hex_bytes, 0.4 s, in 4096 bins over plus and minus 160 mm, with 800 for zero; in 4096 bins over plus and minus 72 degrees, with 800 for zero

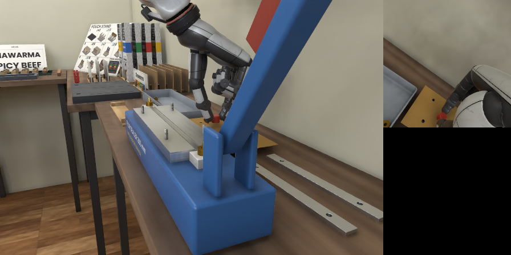R 53 161 603, 0 100 0, 93 0 37, 2, tips 21 50 176, 22 84 178, 9 63 90, -14 59 80, -31 59 73. Base. Camera 205, 0 31 95, 100 0 0

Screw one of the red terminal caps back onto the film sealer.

7FB684675800800800FFF800800800800800800800800800800800800800800800800800800
